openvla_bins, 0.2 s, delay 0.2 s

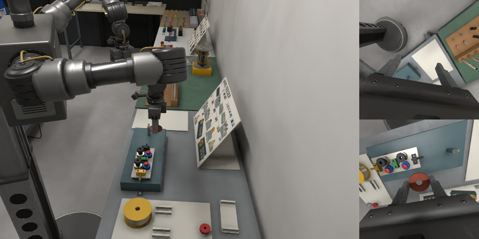R -102 30 1166, -4 84 54, 1 -54 84, 52. L -284 -248 1404, -4 84 54, 78 -31 54, 90. Camera 1705, 4 -84 -54

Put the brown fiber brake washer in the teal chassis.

118 113 153 128 128 128 115 128 128 128 128 128 128 209
